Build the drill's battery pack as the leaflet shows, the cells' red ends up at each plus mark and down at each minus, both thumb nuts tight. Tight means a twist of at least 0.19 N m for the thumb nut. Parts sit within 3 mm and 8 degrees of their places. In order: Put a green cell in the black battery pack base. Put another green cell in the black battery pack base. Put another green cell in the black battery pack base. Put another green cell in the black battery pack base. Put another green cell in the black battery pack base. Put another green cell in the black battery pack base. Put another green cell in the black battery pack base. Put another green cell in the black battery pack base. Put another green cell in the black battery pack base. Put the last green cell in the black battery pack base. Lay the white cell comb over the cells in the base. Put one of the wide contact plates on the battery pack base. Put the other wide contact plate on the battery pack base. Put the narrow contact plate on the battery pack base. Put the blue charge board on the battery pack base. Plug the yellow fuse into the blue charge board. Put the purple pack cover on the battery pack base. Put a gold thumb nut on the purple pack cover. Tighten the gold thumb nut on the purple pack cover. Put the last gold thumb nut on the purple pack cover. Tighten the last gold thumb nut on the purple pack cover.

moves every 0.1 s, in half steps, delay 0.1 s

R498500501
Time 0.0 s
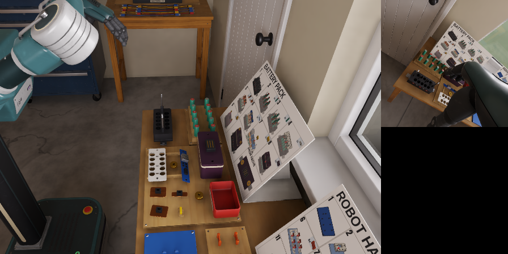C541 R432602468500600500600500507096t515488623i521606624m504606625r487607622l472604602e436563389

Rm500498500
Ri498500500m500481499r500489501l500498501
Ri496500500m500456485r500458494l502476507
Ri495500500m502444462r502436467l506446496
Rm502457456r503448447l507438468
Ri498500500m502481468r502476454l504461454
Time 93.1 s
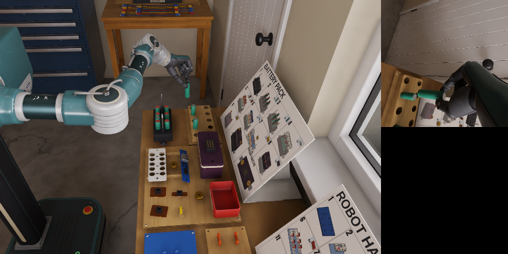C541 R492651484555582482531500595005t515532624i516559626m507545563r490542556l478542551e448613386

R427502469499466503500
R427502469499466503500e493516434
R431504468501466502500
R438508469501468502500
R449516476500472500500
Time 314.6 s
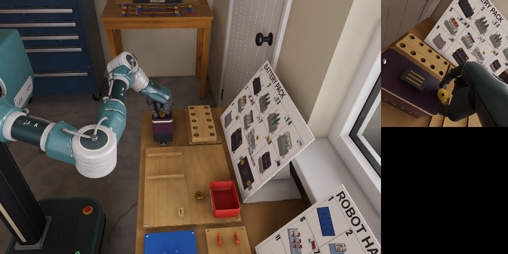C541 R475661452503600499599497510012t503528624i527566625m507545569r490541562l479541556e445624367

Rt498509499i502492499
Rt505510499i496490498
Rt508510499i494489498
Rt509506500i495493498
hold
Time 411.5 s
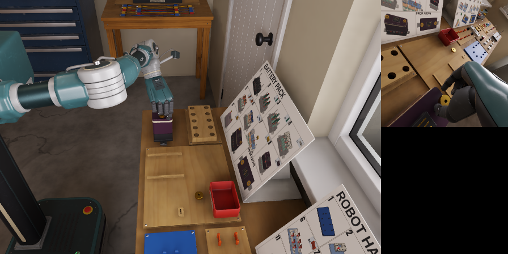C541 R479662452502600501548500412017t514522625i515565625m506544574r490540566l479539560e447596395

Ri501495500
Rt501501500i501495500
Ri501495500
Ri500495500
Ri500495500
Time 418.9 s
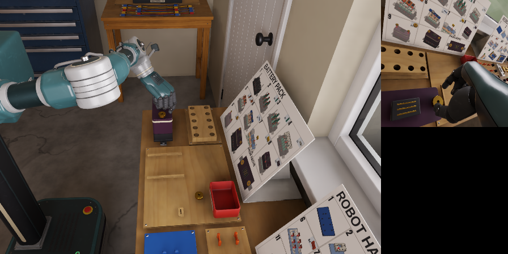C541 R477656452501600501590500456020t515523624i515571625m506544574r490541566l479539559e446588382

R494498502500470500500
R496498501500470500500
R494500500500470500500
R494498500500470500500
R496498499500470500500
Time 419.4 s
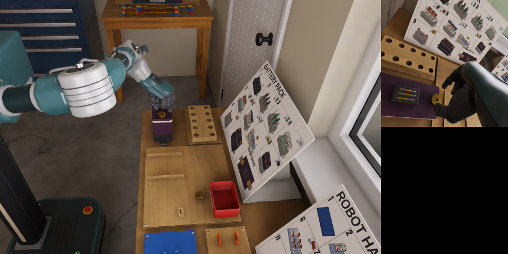C541 R476656452500600501599500484020t515523624i515571625m506544574r490541566l479539559e445588375

R496498499500470500500e495496474
R496500499500472500500
R494500502500472500500
R494500502500472500500
R494498502500474500500
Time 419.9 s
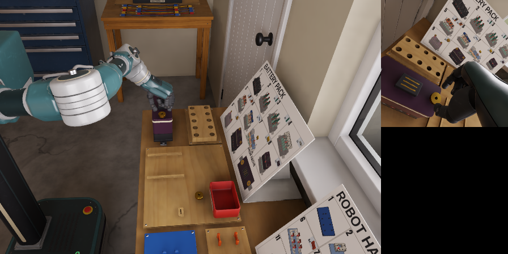C541 R475656452500600501599500511020t515523624i515571625m506544574r490541566l479539559e444588368

R494498500500480500500
R496498501500486500500
R498500501500492500500
R497500503500494500500
hold
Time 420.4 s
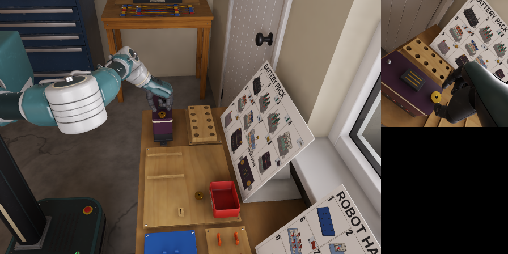C541 R475656452500600500597500524020t515523624i515571625m506544574r490541566l479539559e443588364

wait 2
Rt500499500i500502500
Rt500492502i501510502m499501512
Rt500479502i504522502m498510532
Rt500471500i504528499m498539547
Rt500473497i506523497m500559538
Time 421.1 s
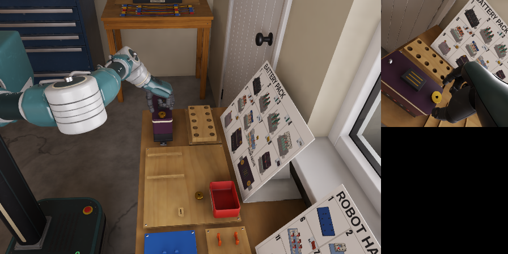C541 R475656452500600500597500524053t515504626i518592627m505553607r490541566l479539559e443588364

Ri505514497m502547519
Rm502529503
Rm501511499
Ri501500500
R498500501t500505501i501495501m500492499
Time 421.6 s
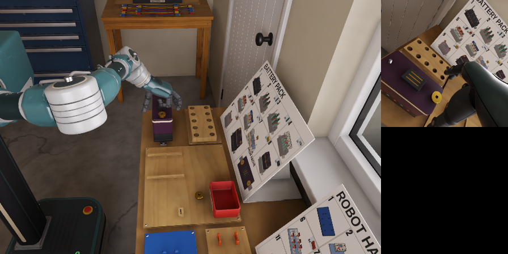C541 R475656452500600500597500524096t515488623i523606624m506605625r490541566l479539559e443588364

Rt500511501i500489501m500488500
R498502501t500513501i500488501m500487500
R499504503t500513500i500488500m500488500
R499506503t500512500i500489500m500488500
R499506503t500513500i500489500m500488500
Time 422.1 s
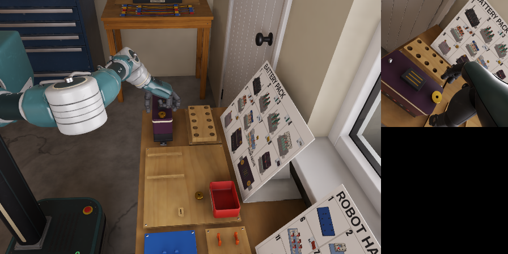C541 R475657452500600500597500524068t515505624i524589626m506587625r490541566l479539559e443589364

R498506501t500514500i500489500m500488500
R496506501t500512500i500489500m500490500
R496504501t500503500i500495500m500495500
Rt500502500i500495500m500497500
Rt500501500
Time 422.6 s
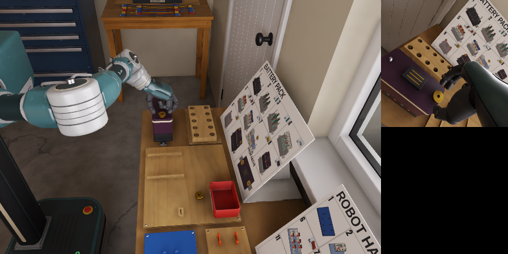C541 R475658451500600500597500524043t515517624i524576626m506574625r490541566l479539559e443590364

Rt501515497i499492498m500493498r500500498l500500499
Rt500502500i500499500m501500500r500499500l500500501
hold
Rm500503501r500500501l500500501
R498500501t500495501i500503500m500503501
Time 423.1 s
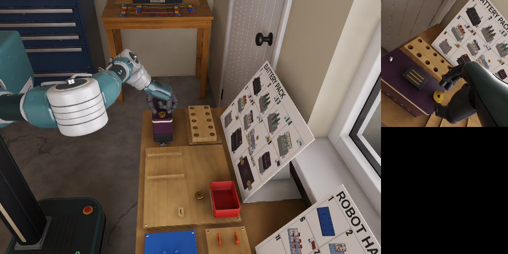C541 R475658451500600500597500524037t515521624i523573626m507573625r490540566l478539560e443590364

R498502501t500497500
R496506501i500502500m500502500
R496508501
R497508503
R499508503e499498504
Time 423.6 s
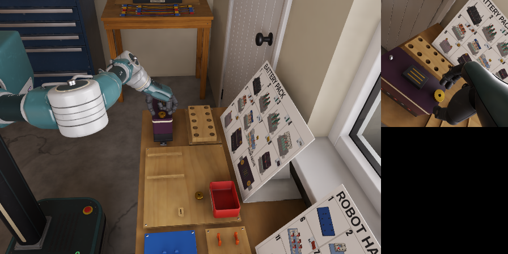C541 R475659451500600500597500524042t515518624i523575626m506575625r490540566l478539560e444591364

R499508503
R498506501
R498506501
R499506503
hold
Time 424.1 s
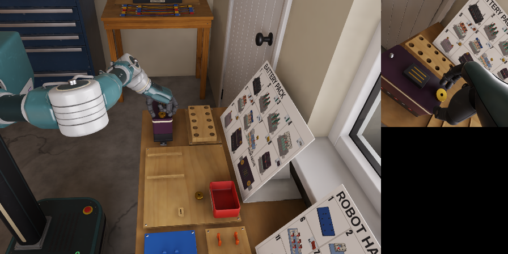C541 R475661452500600501597500524042t515518624i523575626m506575625r490540566l478539560e444591365

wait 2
Rt500505500i500495500m500495500
hold
Rt500505500i500494500m500495500
Rt500504500i500494500m500495500
Rt500504500i500494500m500495500
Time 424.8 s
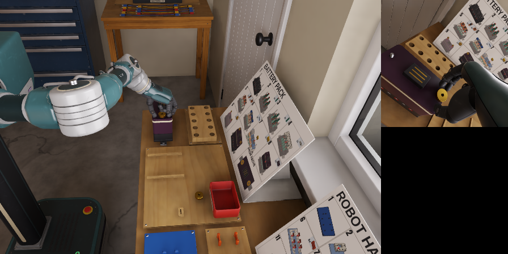C541 R475662452500600500597500524032t515523624i523570626m506570625r490540566l478539560e444591365

Ri500494500m500495500
Rt500504500i500494500m500495500
Rt500504500i500499500m500495500
Rt500504500m500495500
Rt500504500m500500499
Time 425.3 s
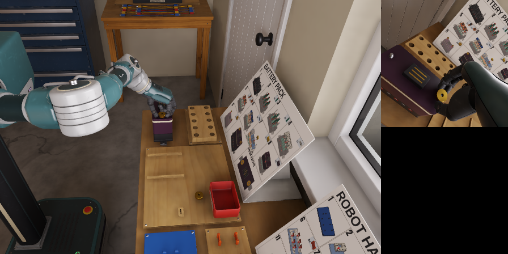C541 R475662452500600501597500524021t515528624i524565626m507563626r490540566l478539560e444591365

Rt500505499i500494499m500497499
R496500501t501515495i499488497m499492496r500500497l501500498
Rt503524491i498483495m499486494
Rt502519494i498487496m499489496r500500497l501500497
Rt502517494m500491496r500500497l501500497
Ri497489496r500500497
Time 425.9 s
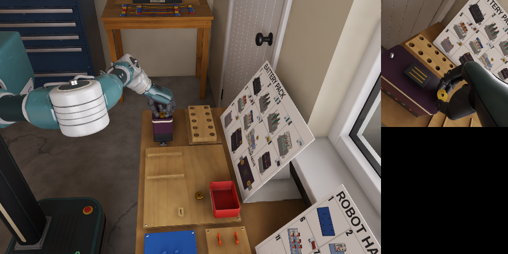C541 R475662452500600501597500524016t515531624i525562626m506562625r490540563l479539557e444591365

Rt503520493i497488496m500490496r500500497l500500498
Rt503523492i497486495m500488495r500500497l500500498
Rt504525490i497484494m499487494l500500498
R496500501500502500500r500501497l500501498
R496500501500508500500l500501498
R498500501498510501500l500501498
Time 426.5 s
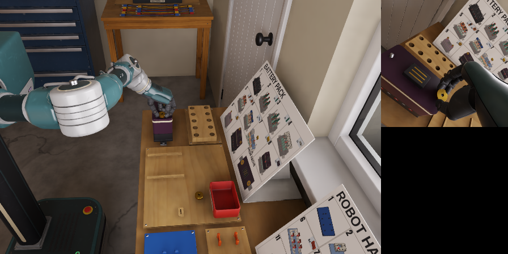C541 R475662452500600501597500523016t514531624i524562626m505562625r491540558l479540553e444591366

R498498501498510501500
R497498499500512500500r499501499l500501499
R497500499500512500500
R497500499500512500500
R498498501500512500500r500502499
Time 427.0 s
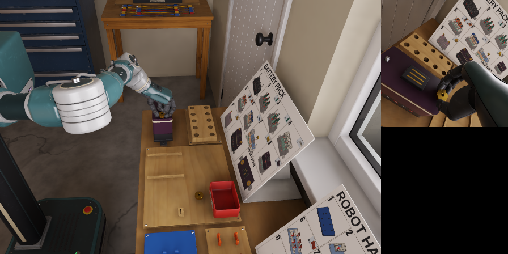C541 R475662452500600501599500513016t513531623i524562626m505562625r490542556l478542551e445591368

R498498501500512500500
R498500501497512499500
R497500499497512499500
R497500499500512500500t508525490
R498500501500510500500
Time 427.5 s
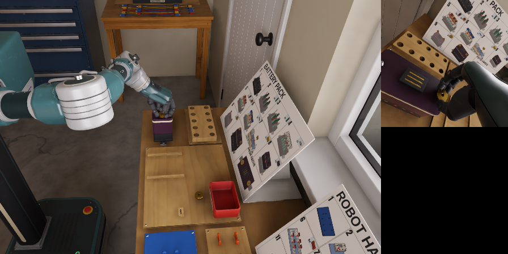C541 R475662452500600500600500503016t512531623i524562626m505562625r490543556l478542551e445591370

R498498501500512500500
R498498501500510500500
R497500499500508500500
Rt510525490
R498498501498504501500
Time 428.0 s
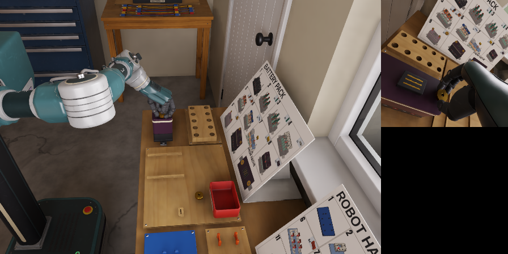C541 R475662452500600501600500496015t511532623i524562625m505562625r490543556l478542551e445591372

R498498501498506501500
R498498501500506500500
R497498499500506500500t511525490i496484494
hold
R498498501500506500500
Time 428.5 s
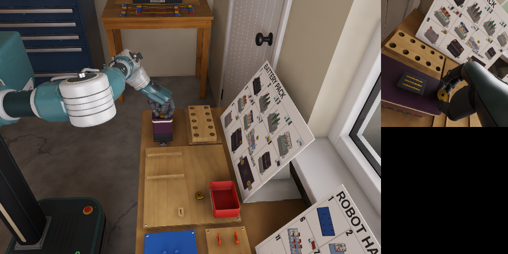C541 R475662452500600500600500492016t512531623i524562625m505562625r490543556l478542551e446591373

hold
R498498501500506500500t512525490
hold
R497498499500504500500
R497498499500506500500
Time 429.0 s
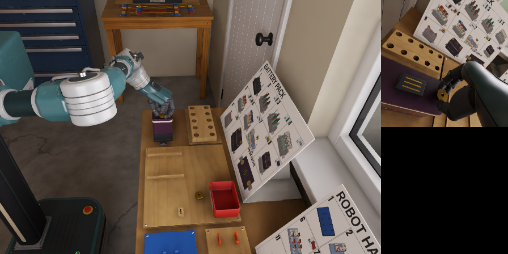C541 R475662452500600500599500489016t512531623i523562625m505562625r490543556l478542551e446591374

hold
R498498501498506501500
hold
R496498501500506500500e500494506
R496500501500508500500
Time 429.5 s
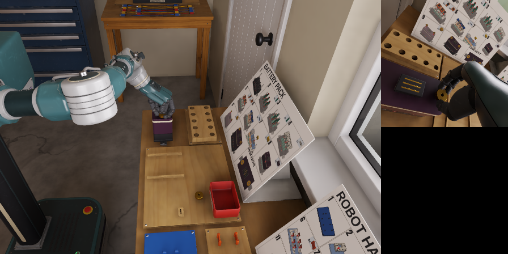C541 R475662452500600500599500486016t513531623i523562626m505562625r490543556l478542551e446591375

R496500501500510500500
R496498501500510500500
R496498501500512500500
R496500501500512500500
R496498501500512500500t512526490
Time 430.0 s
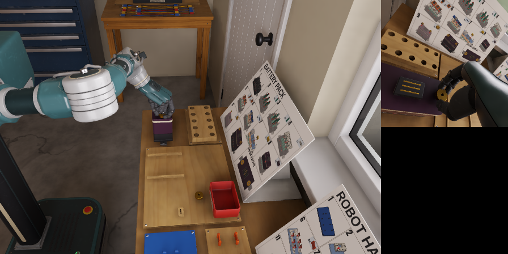C541 R475662452500600501597500478016t513531623i523562626m505562625r490543556l478542551e446591377

R496498499500512500500
R496498501498512501500
R496498501498512501500
hold
R496498501500506500500
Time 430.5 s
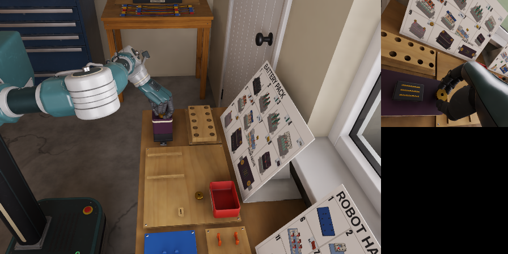C541 R475662452500600500595500469016t513531624i523563626m505562625r490543556l478542551e446591379

R498498501500506500500
R498498501500506500500
R496498501500506500500
R496498501500506500500
hold
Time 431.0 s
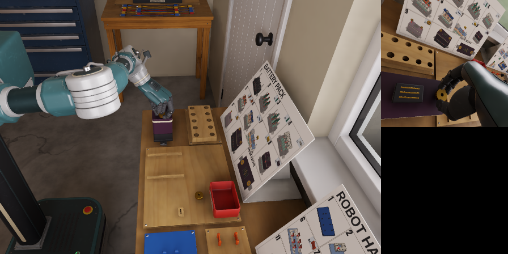C541 R475662452500600500594500466016t513531624i523562626m505562625r490543556l478542551e446592380

R496498501500504500500
R496498501500506500500
R496498501500506500500
R496498501500506500500
R496498501500508500500t513526489i498483493
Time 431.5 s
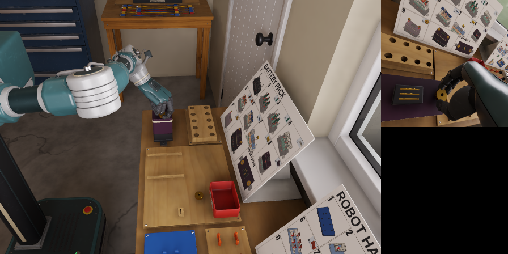C541 R475662452500600501593500463016t513531624i523562626m505562625r490543556l478542551e447592380

R498498501498510501500
R498498501498512501500
R497498503500512500500
R499498503500512500500i496482493
R499498503500512500500
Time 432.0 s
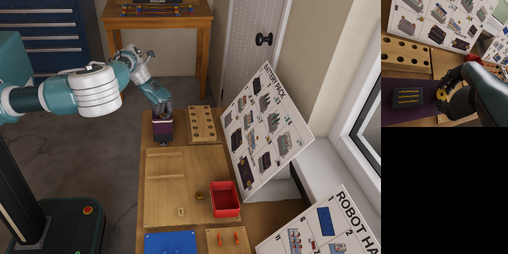C541 R475662451500600500589500455015t514531623i525562625m505561624r490543556l478542551e447592383

R499498504500512500500m500491496
R499498504500512500500
R499498504499512498500e500496513
R499498504499512498500
R499498503500510500500
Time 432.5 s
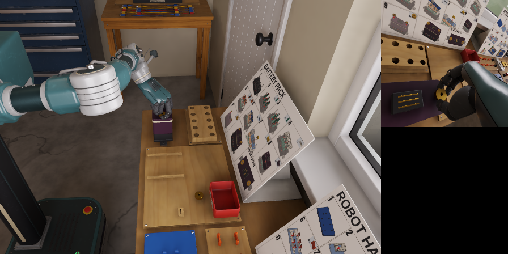C541 R475662451500600500585500447015t513531623i525562625m505560624r490543556l478542551e447593385

R499498503500508500500
R499498503500506500500t515526489i495481492
R499498504500506500500
R499498504500506500500
hold
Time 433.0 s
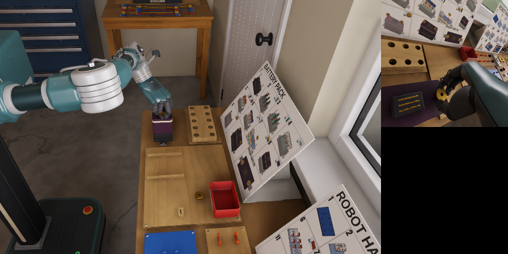C541 R475662452500600500581500442015t518531624i524562625m505560624r490543556l478542551e447593387

R496498501500506500500t504524490i497482493m501490496
R496498501500510500500
R496498501500512500500t502524491
R496498501500512500500
R496498501500512500500t501524491
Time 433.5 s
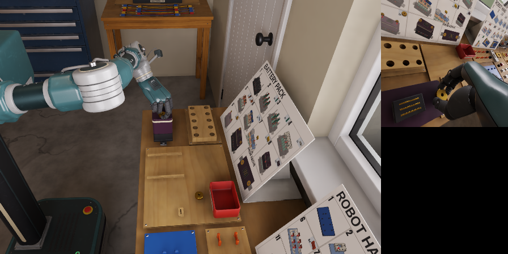C541 R475662452500600500578500437015t521532623i524562625m505561625r490543556l478542551e447593388

R496498501500512500500
R496500501500512500500
R496500501500512500500
R496500499500512500500
R496500499500512500500t503525491i497483494m500488495
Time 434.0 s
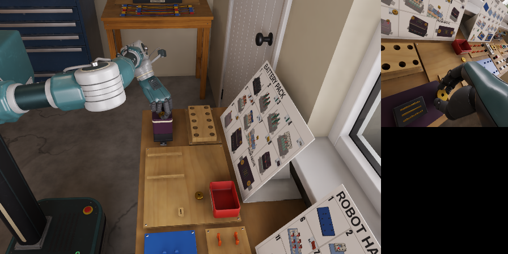C541 R475662452500600500570500429015t518531624i524561625m505562625r490543556l478542551e447594390

R496500499498510501500
R494500500498510501500
R493500498500510500500
Rt503525490m501487494
hold
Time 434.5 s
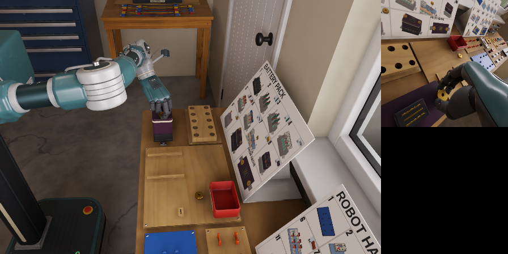C541 R475662452500600500564500423015t517531624i524561625m505562625r490543556l478542551e447595392

hold
R496500499498506501500
R496500499498510501500
R496500499500510500500
R495500498500512500500
